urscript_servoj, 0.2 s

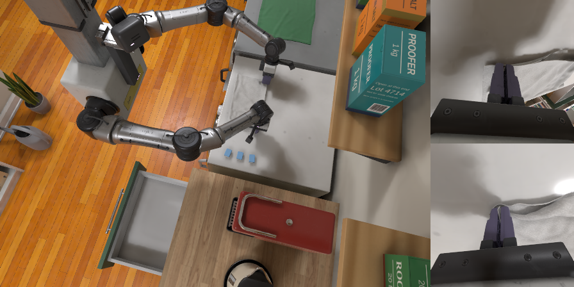R joints 94 5 -104 53 101 -82 -41, 657 -19 873, 0 0 -100, -100 3 0, 2. L joints 87 37 -89 65 111 -76 -155, 658 240 876, 0 -42 -91, 0 -91 42, 2. Torso joints 369. Base. Camera 598 -535 2036, -8 32 -94, 97 24 0
servoj([1.6422, 0.0839, -1.8095, 0.9322, 1.7683, -1.4259, -0.7159]) # right
rq_move(250) # right
servoj([1.5101, 0.6544, -1.5587, 1.1403, 1.9313, -1.3336, -2.7129]) # left
rq_move(249) # left
set_torso([0.369])
set_base([0.000, 0.000, 0.0000])

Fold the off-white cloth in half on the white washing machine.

servoj([1.6408, 0.0835, -1.8091, 0.9300, 1.7683, -1.4261, -0.7170]) # right
rq_move(163) # right
servoj([1.5065, 0.6528, -1.5560, 1.1353, 1.9331, -1.3318, -2.7169]) # left
rq_move(173) # left
set_base([0.000, 0.000, -0.0002])
